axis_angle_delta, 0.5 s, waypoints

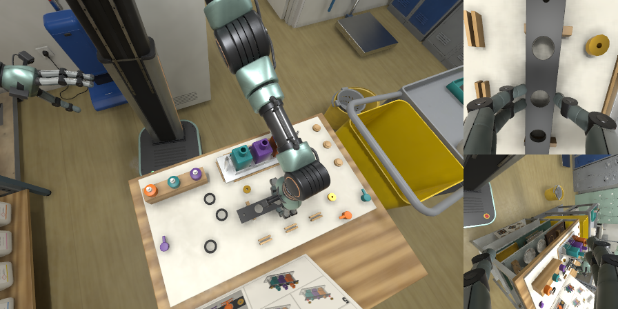R 189 -76 196, -3 76 -65, 1 65 76, 126, tips 0 -75 146, 12 74 147, -12 74 147. L 543 449 37, 0 0 -100, -98 -21 0, 36, tips 0 26 145, 12 -27 146, -12 -27 146. Base. Camera 628 252 692, -37 11 -92, 18 98 5

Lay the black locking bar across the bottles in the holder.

right position: -0.1 0.0 0.0; thumb: 0.0 0.0 0.0; index: 0.0 0.0 0.0; middle: 0.0 0.0 0.0
left position: -3.8 -3.1 7.5; gripper: 2.1; thumb: 0.0 -2.7 -1.1; index: 0.0 2.0 -0.7; middle: 0.0 2.0 -0.7
base: 0.0 0.0 0.0
